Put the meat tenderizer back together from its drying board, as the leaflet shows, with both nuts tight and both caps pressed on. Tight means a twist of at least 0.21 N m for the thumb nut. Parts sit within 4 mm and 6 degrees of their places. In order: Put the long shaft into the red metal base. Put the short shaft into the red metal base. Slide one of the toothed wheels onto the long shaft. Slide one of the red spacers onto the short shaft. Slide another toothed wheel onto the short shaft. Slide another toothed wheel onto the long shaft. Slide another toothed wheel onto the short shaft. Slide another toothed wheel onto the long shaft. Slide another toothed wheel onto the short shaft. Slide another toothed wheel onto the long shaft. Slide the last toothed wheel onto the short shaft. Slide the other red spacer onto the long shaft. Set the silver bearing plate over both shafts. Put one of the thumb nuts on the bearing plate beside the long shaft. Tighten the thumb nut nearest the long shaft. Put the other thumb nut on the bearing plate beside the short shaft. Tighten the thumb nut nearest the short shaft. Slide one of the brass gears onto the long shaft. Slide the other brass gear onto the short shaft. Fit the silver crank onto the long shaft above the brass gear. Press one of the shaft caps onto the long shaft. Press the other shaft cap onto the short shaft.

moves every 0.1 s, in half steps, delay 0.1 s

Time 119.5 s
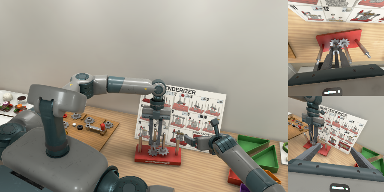C534 R570737523486555583599500516128e601695385 L521771546497594466600500491025e438702563

L496532499
L496528499
L496520499
L496512499
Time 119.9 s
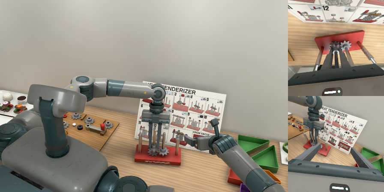C534 R570737523486555583599500516128e601695385 L520776546497594466600500491025e438706563

hold
hold
hold
L498498499500500500514
L498498499500500500506
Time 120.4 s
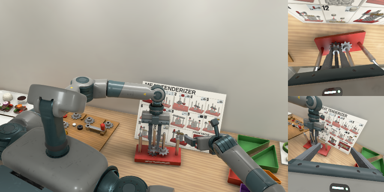C534 R570737523486555583599500516128e601695385 L520778546497594466600500491025e438707563

hold
hold
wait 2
Re502490506 L498492499
L498484499
